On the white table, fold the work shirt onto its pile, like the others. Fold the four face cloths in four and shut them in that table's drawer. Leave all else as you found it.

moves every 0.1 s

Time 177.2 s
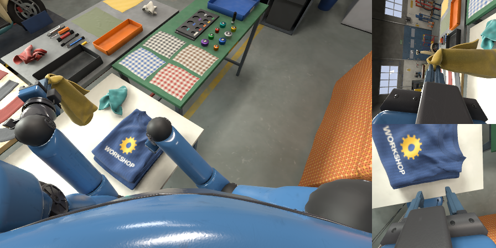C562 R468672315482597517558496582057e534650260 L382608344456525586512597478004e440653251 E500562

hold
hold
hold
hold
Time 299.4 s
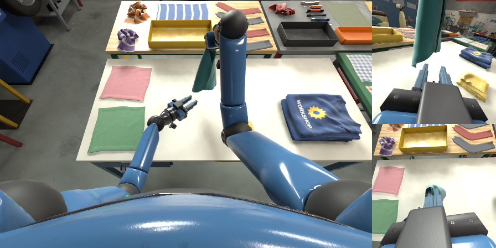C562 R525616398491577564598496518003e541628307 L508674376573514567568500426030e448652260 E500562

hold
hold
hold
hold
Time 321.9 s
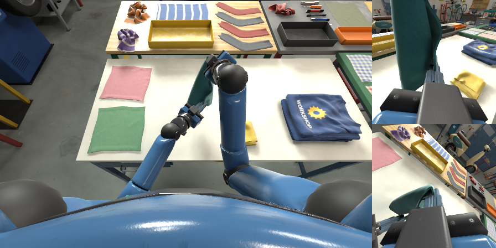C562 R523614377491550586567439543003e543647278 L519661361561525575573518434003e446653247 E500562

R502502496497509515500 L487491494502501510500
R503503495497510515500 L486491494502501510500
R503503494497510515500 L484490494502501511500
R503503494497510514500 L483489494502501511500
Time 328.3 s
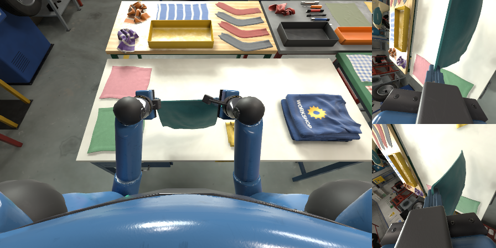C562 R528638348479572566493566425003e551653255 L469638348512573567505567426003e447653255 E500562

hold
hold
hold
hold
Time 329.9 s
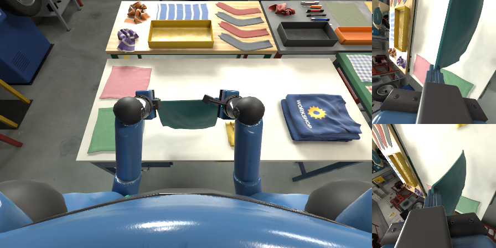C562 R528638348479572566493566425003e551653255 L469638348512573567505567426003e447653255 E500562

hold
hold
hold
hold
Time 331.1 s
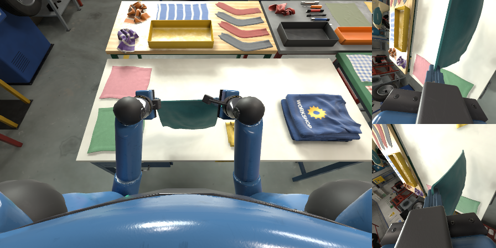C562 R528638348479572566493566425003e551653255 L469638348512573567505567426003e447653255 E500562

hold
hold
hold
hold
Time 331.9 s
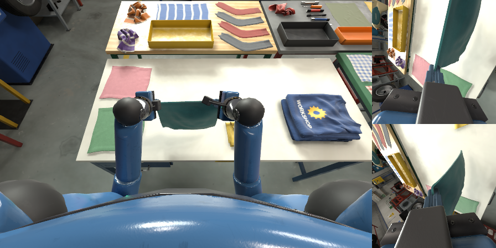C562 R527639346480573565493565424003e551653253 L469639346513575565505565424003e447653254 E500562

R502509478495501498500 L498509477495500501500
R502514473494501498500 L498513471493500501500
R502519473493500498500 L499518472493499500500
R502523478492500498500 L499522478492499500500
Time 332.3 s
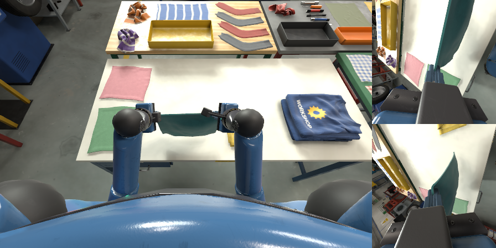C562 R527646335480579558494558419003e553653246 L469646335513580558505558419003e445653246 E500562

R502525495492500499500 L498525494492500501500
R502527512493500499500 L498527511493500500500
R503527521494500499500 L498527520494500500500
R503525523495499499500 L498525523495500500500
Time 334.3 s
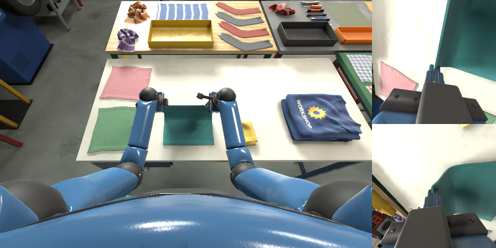C562 R527694380479589540495540409003e549648276 L468695380514591540503540408003e449647276 E500562

R504506507 L498506506
hold
hold
R503496495 L499496495
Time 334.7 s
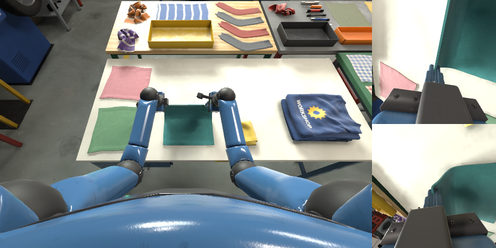C562 R528695381479589541495541409003e549647278 L469695381514590541503540409003e449647278 E500562

R504494489500499498500 L500494491501499501500
R504491482501499498500 L502491485
R504490477 L503490480
R504492474501500498500 L502492477501499500500
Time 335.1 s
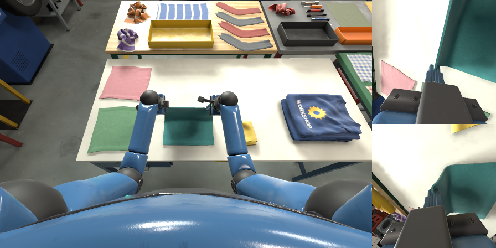C562 R529691373480589542496542409003e550650271 L470691374513590542504542409003e449649272 E500562

R503496474 L501496476502499500500
R502499474502500499500 L500499474502500501500
R501501474503500499500 L500501474503500501500
R501502474503500499500 L500503474503499500500
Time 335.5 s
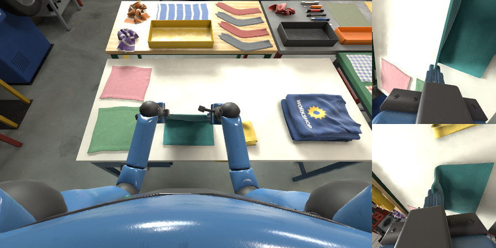C562 R529691361481587545496545411003e551652258 L471691363512588546504546411003e448652260 E500562

R502503474504500499500 L499504474503499500500
R502507476504500499500 L499507475504500500500
R502511477504500499500 L500511475504500500500
R502514478504500499500 L500514477504499500500
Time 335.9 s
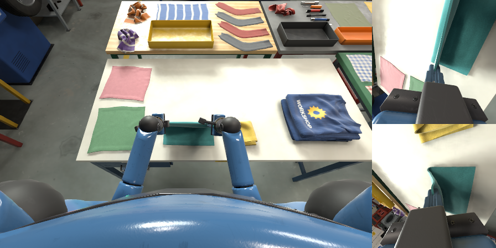C562 R529695351481585550496550413003e553653245 L471695352512586550504550414003e445653247 E500562

R501517480504500499500 L499517480504499500500
R501519482504500499500 L499519482504500500500
R502520483504500499500 L499520483504500500500
R502521485504500500500 L499521484503500500500
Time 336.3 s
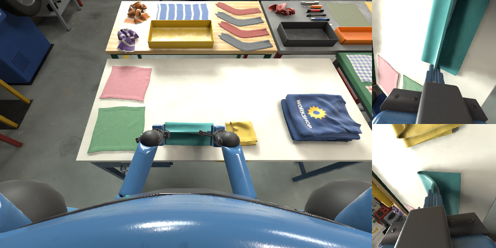C562 R529703343481582554496554416003e555652233 L471703344512583555504555416003e442653236 E500562

R502522486503500499500 L499522486503500500500
R502519490502500499500 L499519489
R502514494502500499500 L499514493502499500500
R502508497 L499508496
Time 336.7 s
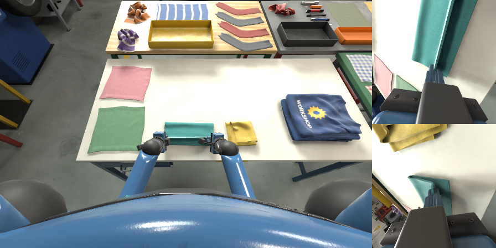C562 R529711339480580557495557418003e556652228 L471711340512581557505557418003e441652231 E500562

hold
hold
hold
R502499499500500499514 L499500499500500500514
R502499499500500499518 L499499499500500500518
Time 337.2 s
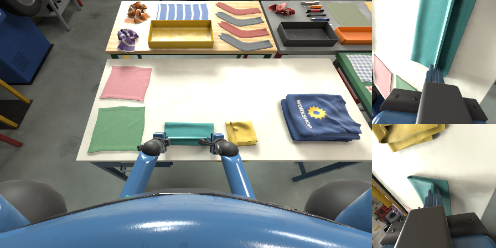C562 R530711338480580556495557418003e556651228 L471711340512581557505557418003e440652231 E500562

R501498498 L499497497
R501495496501500499515 L499495495500500500520
R501492494 L499493493
R502490492 L499490492500500500506
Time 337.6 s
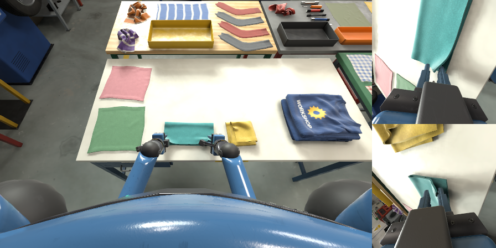C562 R530708336481580557495557418023e557651225 L470708337512581557505557418024e440652228 E500562

R503487490 L499487490
R503485489500500500503 L498485489
R503487490 L498487490
R503490492 L499490492
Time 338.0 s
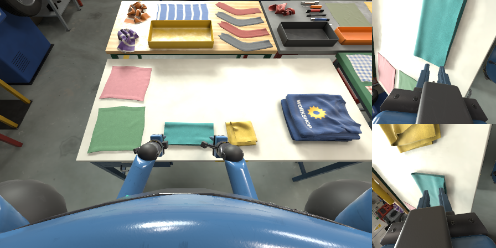C562 R531703332481580557495557418026e557650220 L470703334512581557505557418024e438651224 E500562

R501494496 L499494496
R500498500 L499498499500500500504
hold
R500500500
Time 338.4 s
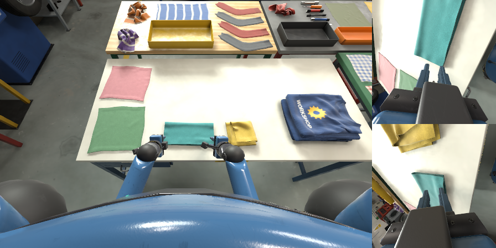C562 R532701331481580557495557418026e557649219 L469702332512581557505557418028e438650222 E500562

hold
hold
hold
R504497502499497497500 L505497502499496499500
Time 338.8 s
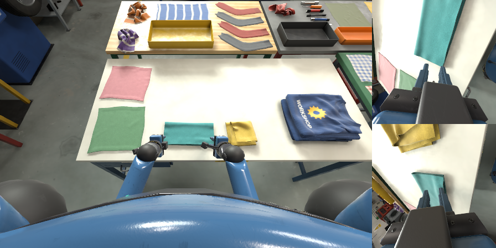C562 R532701331481580557496557418026e558649219 L469701332512581557505557418028e438650223 E500562

R508493503499493495504 L509493504498492498500
R512489505499490493500 L514490507496489496500
R516487507499488490500 L518489508494486495505
R518486507498486489500 L520488508493485495500
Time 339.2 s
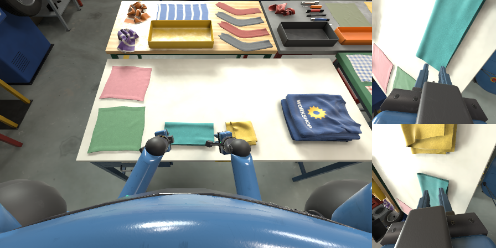C562 R538696334483583552517555418029e555650222 L476697335506584553524550417028e438652230 E500562

R519486507498486489503 L521490507493485495503
R519487507499486489500 L521491507494485495500
R519488506498487489500 L521492507494485495500
R520488506498487489500 L521493507493485494500
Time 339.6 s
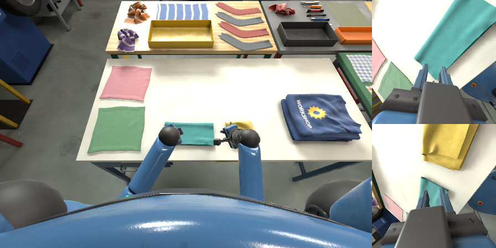C562 R547690337486587547543548424029e552652229 L486693339502589546547539421031e443653242 E500562

R520489506499486489500 L522495507493485494504
R520491506498486489500 L522496506494485495500
R521491506498486489500 L523497506494485495505
R522492506499486489500 L523499506494485495500
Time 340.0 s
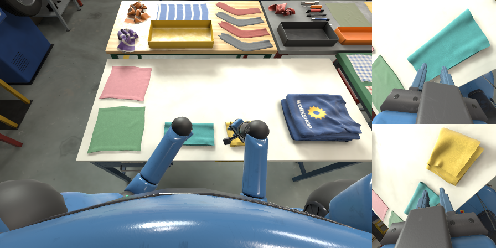C562 R556686339491590543566537435029e552653236 L496692341499593537568528432036e451653254 E500562

R522493506499486490503 L523500505494484496500
R521493505498486491500 L523501505495484497500
R522493505498485492504 L524501506495484498500
R523494505498485493500 L524503505495483498505
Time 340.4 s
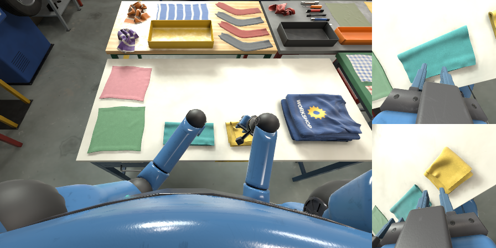C562 R566683342494592539584526452032e552653244 L506692344495596529584520450041e460650264 E500562

R523494505498485492505 L524504505495483498503
R523494505498485492500 L524505505495484499500
R524494505498485492500 L525506504495484498500
R525495505498485492500 L525507504495483498500
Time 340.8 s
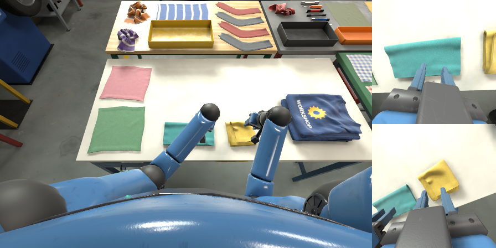C562 R576681344496594535595514473034e555653251 L517695346491598519595514472039e469645273 E500562

R525496504498484492500 L526508504496483498500
R525496504498484492505 L526510504496484498500
R525497504498486493500 L526510503495484498500
R521498503498489494500 L521508502496487499500
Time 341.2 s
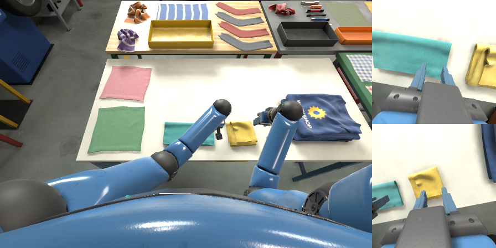C562 R586679346498595532600504493039e558652258 L527699348489599510599512493039e480637283 E500562

R515499502498492495500 L515506502498491499505
R507499501499495497500 L508503501499495499500
hold
R499499499500500500503 L499500499
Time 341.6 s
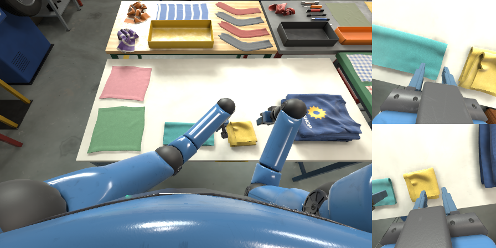C562 R590679346500595530600500501039e559652260 L532701348489599507599511502044e484633286 E500562

hold
hold
hold
R500500500501500500494
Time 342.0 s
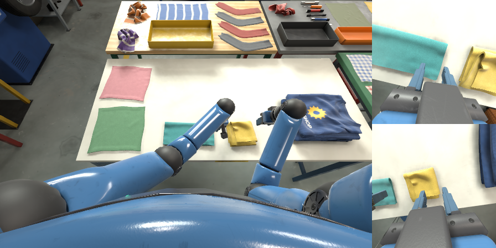C562 R590679346500595530600500501042e559652260 L532701348489599507599511502044e484634286 E500562

L500500500500500500503
R500499500500500500500
R500499500500500500504
hold
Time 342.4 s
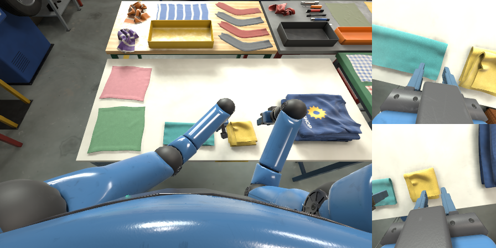C562 R590679346500595531600500501036e559652260 L532701348489599507599511502047e484634286 E500562

L500500500500500500494
L501503499
L502506498499501500492
L503510498498501500500
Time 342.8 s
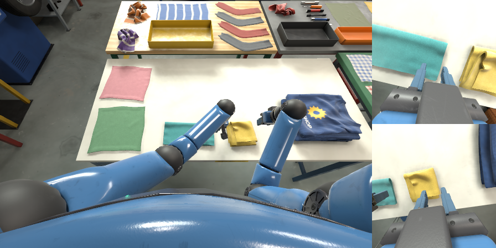C562 R590679346500595531600500501036e559652260 L532703348489599506599511501039e484633286 E500562

L503513498498501499500
L502515498498501499500
L501515498498501500500
L501515499
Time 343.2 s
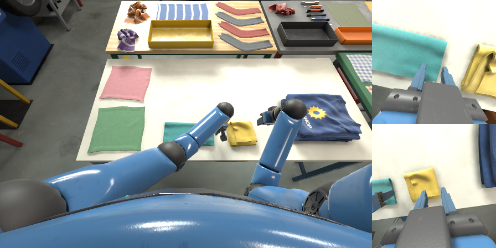C562 R590679346500595531600500501036e559652260 L533709347489599503599511499039e486631289 E500562

L501514499500500500503
L500512499
L500508500
L500504500
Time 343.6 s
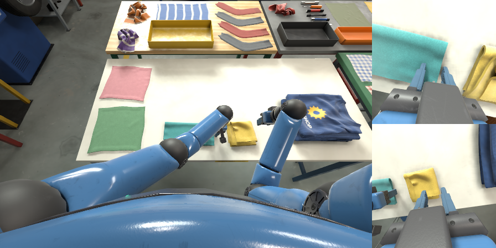C562 R590679346500595531600500501036e559652260 L533715347489599503599511499041e488628290 E500562

L500501500500500499497
hold
hold
hold
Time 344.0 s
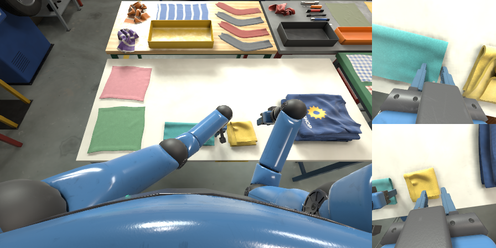C562 R590679346500595531600500501036e559652260 L533715347490599503600510499038e488628290 E500562

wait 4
L500501500
hold
L500501500
hold
L499501500
L499502499500500500480
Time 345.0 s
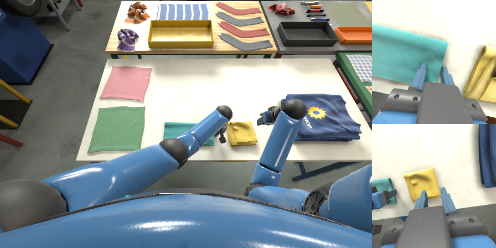C562 R590679346500595531600500501036e559652260 L533715347490599503599510499038e488628291 E500562

hold
L500501500
hold
hold
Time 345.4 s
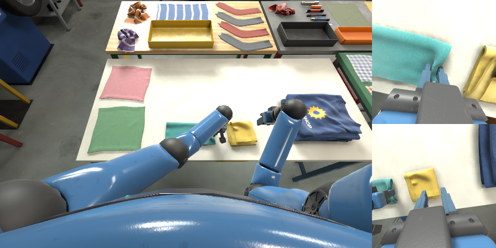C562 R590679346500595531600500501036e560652260 L533715347490599503599510499019e488628291 E500562

L500502499
L500503499500500500490
L500503499500500500490
L500503500500500500494
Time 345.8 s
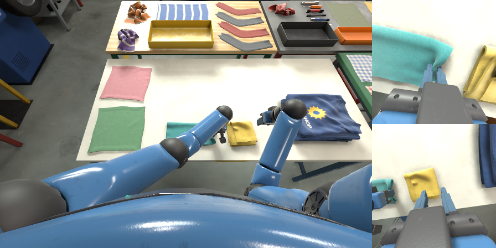C562 R590679346500595531600500501036e560652260 L533715347490599503599511499012e488628291 E500562

L500502500500500500494
L500502499500500500494
L500503499
hold
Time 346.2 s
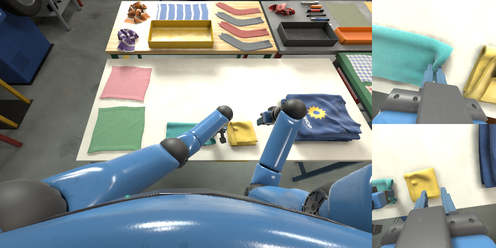C562 R590679346500595531600500501036e559652260 L533715347489599504599511499010e488628291 E500562

L499503500500500499495
L499503500500500499495
L500502499500500500495
hold
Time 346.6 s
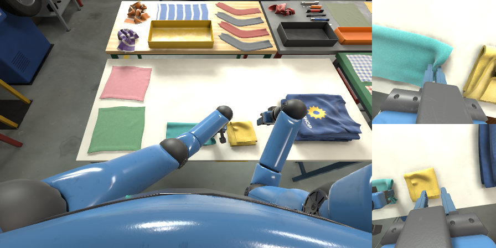C562 R590679346500595531600500501036e559652260 L533715347490599504599511499010e488628291 E500562

hold
hold
hold
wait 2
L498495500500500499500
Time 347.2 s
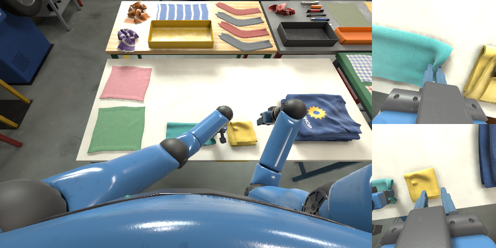C562 R590679346500595531600500501036e559652260 L533715347490599504599510499009e488628291 E500562

L497488500
L494481500501500498500
L491476500502500498500
L487476500502500497500
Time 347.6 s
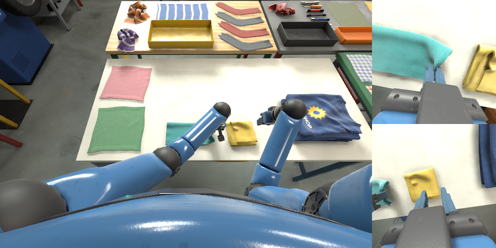C562 R590679346500595531600500501036e559652260 L530706347493600506600507499006e482635285 E500562

L485477500501501497500
L482479500500501497500
L479480501500500496500
L477484501500500496500
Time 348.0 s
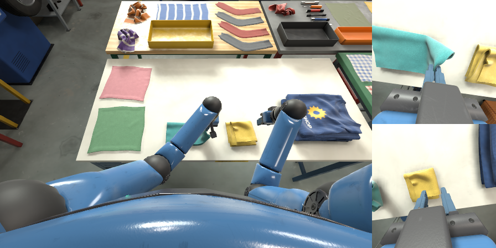C562 R590679346500595531600500501036e559652260 L521697347499600507600501499006e474641281 E500562

L476487500500500496500
L475488500500500495500
L474490500500500494500
L473492501500500494500
